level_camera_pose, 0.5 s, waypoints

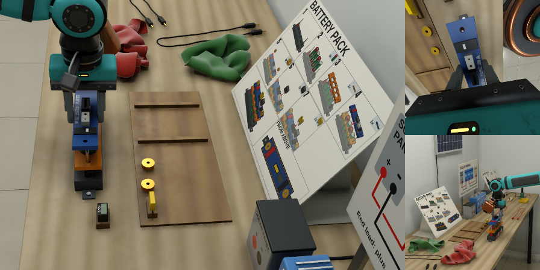R -151 603 726, 0 100 0, -99 0 -16, 43. Camera 719, 7 65 75, 99 -11 0
R462651431500600500401500484043

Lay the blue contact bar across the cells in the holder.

R463654432499600500401499484033
